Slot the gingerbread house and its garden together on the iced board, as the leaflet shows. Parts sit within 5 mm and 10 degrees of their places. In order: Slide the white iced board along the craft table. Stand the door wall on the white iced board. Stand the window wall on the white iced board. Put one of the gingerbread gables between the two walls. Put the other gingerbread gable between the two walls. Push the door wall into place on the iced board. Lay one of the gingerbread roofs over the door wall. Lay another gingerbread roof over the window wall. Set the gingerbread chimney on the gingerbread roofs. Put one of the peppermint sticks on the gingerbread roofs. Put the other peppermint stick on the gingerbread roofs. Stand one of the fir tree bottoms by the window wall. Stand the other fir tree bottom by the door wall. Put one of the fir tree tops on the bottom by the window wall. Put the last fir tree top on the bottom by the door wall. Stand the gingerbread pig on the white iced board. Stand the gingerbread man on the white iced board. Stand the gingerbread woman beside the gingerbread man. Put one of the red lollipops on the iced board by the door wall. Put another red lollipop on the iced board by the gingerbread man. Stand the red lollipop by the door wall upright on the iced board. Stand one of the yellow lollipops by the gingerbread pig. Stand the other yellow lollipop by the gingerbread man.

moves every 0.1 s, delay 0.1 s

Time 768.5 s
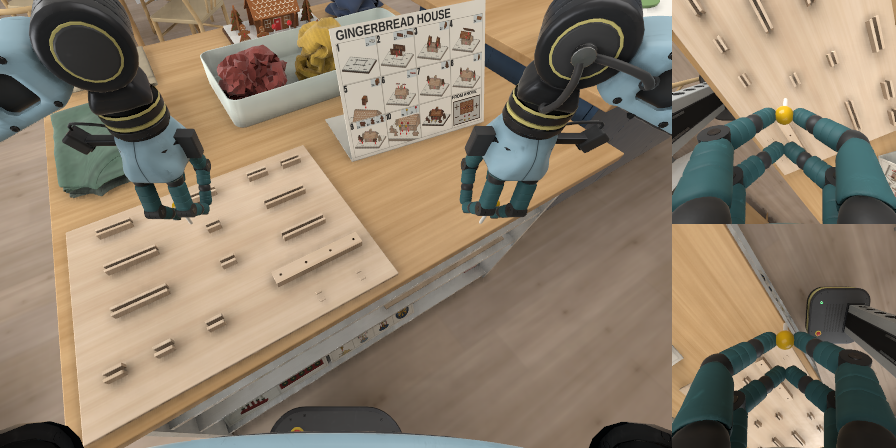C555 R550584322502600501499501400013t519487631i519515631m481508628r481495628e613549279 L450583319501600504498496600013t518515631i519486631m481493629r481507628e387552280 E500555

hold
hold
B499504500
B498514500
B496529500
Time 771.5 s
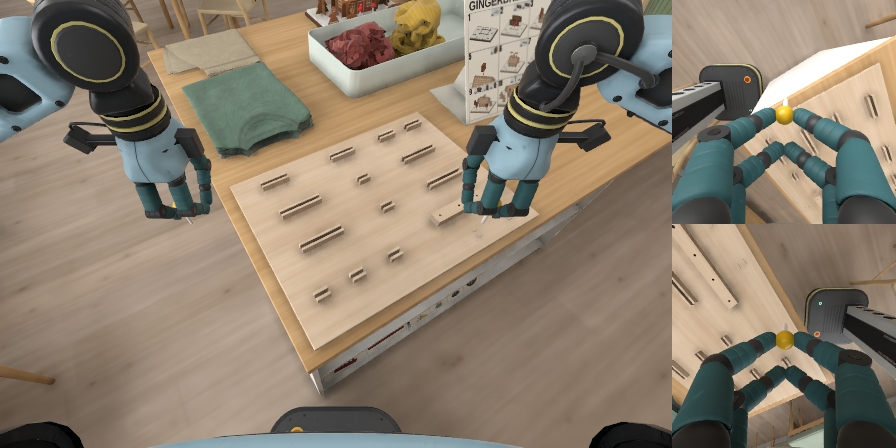C555 R550585322502600500499500400013t519487631i519515631m481508628r481495628e612549279 L449583318500600504498496600013t518515631i519486631m481493629r481507628e386552278 E500555

B492522471
B491526465
B490529459
B489533453
B488537448
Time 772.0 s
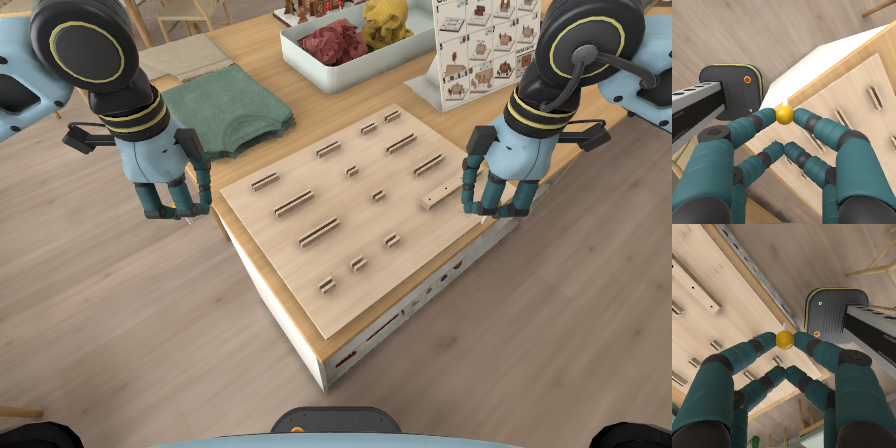C555 R550585322502600500499500400013t519487631i519515631m481508628r481495628e613549281 L450583319501600504498496600013t518515631i519486631m481493629r481507628e387552278 E500555

B487541443
R498499498 B486545438
B485548434
B484550430
B483553427
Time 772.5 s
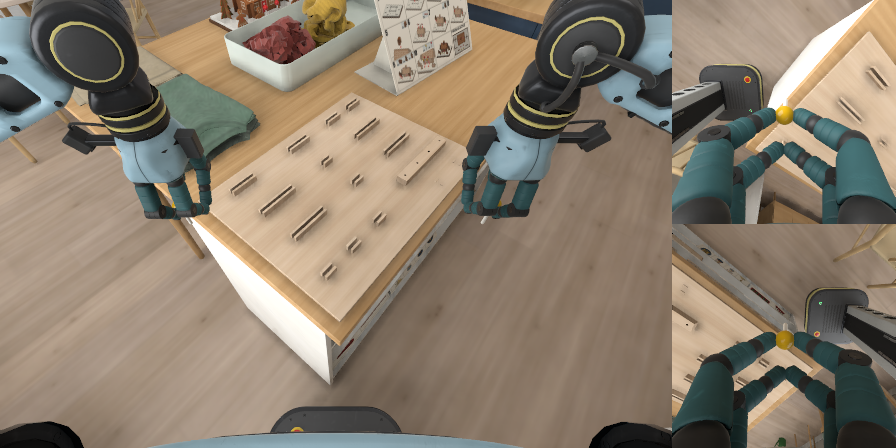C555 R550584322502600500499500400013t519487631i519515631m481508628r481495628e614549283 L450583319501600504498496600013t518515631i519486631m481493629r481507628e388552278 E500555

B483556423
B483558420
B482559418
B482560417
B482562415
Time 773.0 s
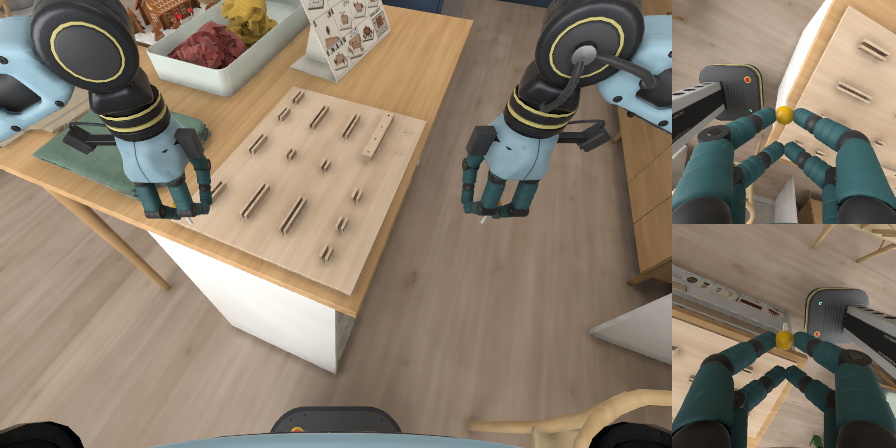C555 R550585322502600500499500400013t519487631i519515631m481508628r481495628e614549284 L450583319501600504498496600013t518515631i519486631m481493629r481507628e388552278 E500555

B482563413
B481563413
B481563413
B481563413
B482562414
